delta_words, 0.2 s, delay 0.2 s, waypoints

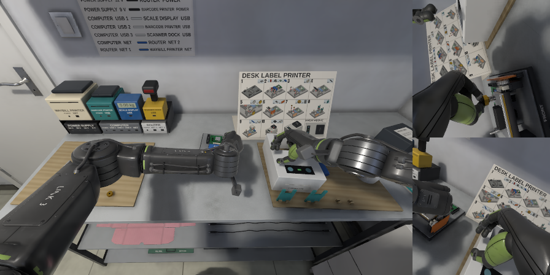R 228 410 356, -26 94 23, -8 -26 96, 29, tips 15 25 125, 23 69 125, 6 69 125, -10 40 66, -22 39 59. L 60 472 446, -42 61 67, -85 0 -53, 0, tips 11 -46 119, 18 -49 122, 7 -45 62, -10 -43 56, -22 -42 51. Base. Head 0 43. Camera 1381, 0 69 72, 100 0 0

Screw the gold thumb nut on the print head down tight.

R right 0 ccw 1t500500500i500500500m499499500r500500499l500500500 L right 1 near 3 tipaway 0t506502501i500499500m500502504r500501502l501502503 B500499500
